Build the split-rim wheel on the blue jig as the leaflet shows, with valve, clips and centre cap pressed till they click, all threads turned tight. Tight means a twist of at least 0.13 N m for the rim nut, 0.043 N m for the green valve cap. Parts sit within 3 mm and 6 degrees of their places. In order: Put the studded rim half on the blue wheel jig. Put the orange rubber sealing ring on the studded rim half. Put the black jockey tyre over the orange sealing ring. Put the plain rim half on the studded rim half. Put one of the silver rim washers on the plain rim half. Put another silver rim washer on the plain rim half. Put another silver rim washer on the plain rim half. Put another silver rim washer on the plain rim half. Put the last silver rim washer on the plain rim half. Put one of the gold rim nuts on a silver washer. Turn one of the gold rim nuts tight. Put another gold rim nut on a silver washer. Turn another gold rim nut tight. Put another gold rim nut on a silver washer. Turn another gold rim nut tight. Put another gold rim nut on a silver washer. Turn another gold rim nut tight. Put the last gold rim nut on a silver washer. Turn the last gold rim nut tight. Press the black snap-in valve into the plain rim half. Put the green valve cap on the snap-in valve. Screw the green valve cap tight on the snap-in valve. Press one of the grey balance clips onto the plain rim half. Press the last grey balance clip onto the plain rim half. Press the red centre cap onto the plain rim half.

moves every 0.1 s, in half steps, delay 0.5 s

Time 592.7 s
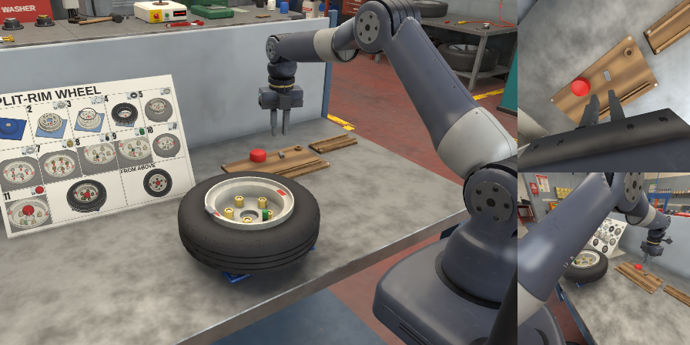C529 R513625533500600500598500521019e557539465

hold
hold
hold
R500498497
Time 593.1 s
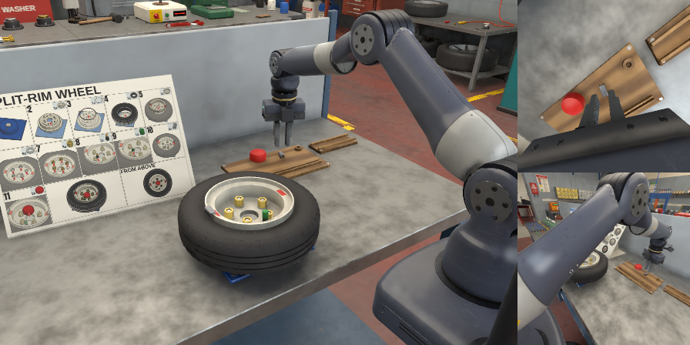C529 R515634536500600500598500520019e557545469

hold
hold
hold
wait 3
R502508499500496500500
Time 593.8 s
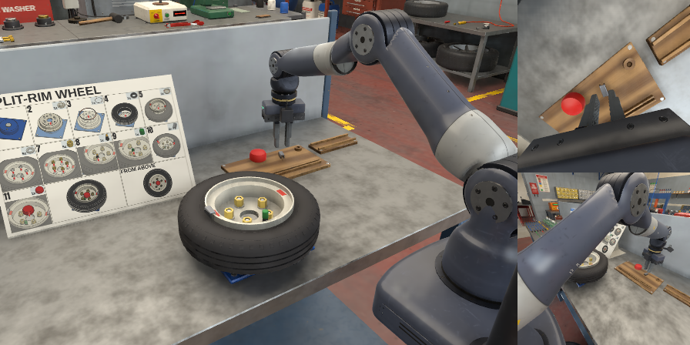C529 R515634536500600500598500520019e557544469

R500516497500490500500
R500520497500490500500
R502516499500492500500
R502514499
R502514499500498500500
R502516499
R502514499
R502508499
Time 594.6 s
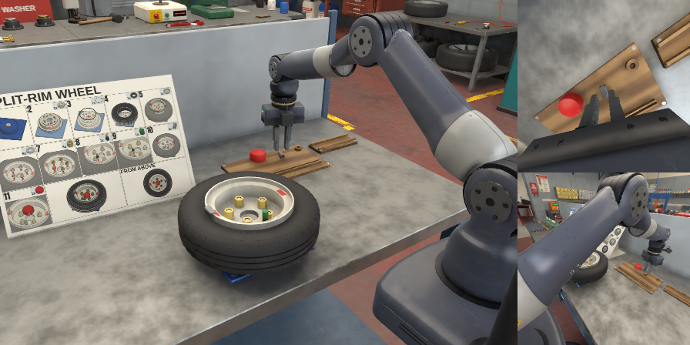C529 R515637536500600500597499525019e556546469

hold
hold
R502498499500500500481
hold
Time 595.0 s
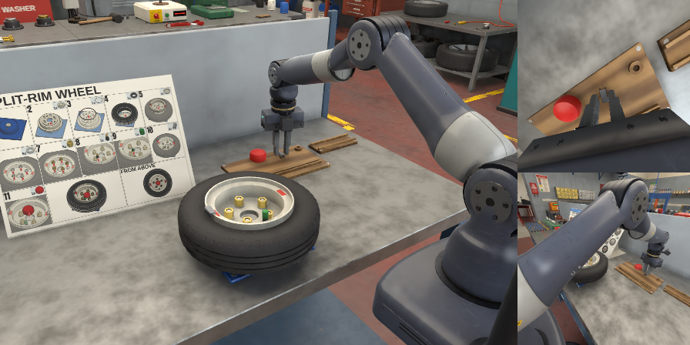C529 R515641536501600500596499527019e556547470

hold
hold
hold
hold
